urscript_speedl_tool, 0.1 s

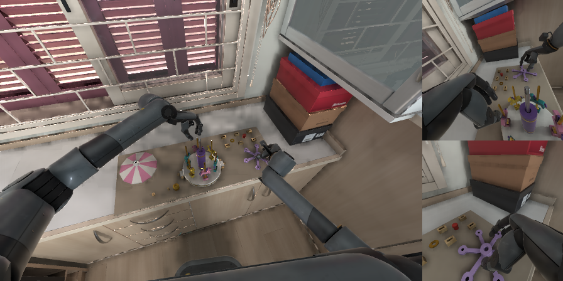R 243 677 469, -41 83 38, 77 9 63, 30, tips 17 14 124, 26 78 125, 6 43 75, -13 40 66. L -71 547 477, 22 96 -19, -67 0 -74, 22, tips 17 -27 123, 25 -66 124, 6 -66 125, -13 -40 67. Base. Camera 731, 0 78 63, 100 0 0

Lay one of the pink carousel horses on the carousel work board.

speedl(in_tool([0.042, -0.106, -0.116, 0.12, -0.13, -0.41]), a=5) # right
rq_move(175) # right
set_thumb([0.000, 0.000, 0.000]) # right
set_index([0.000, 0.000, 0.000]) # right
set_middle([0.000, 0.000, 0.000]) # right
set_ring([0.000, 0.000, 0.000]) # right
speedl(in_tool([-0.002, 0.003, 0.061, 0.00, 0.00, 0.00]), a=5) # left
rq_move(195) # left
set_thumb([0.000, 0.000, 0.000]) # left
set_index([0.000, 0.000, 0.000]) # left
set_middle([0.000, 0.000, 0.000]) # left
set_ring([0.000, 0.000, 0.000]) # left
set_base([0.000, 0.000, 0.00])
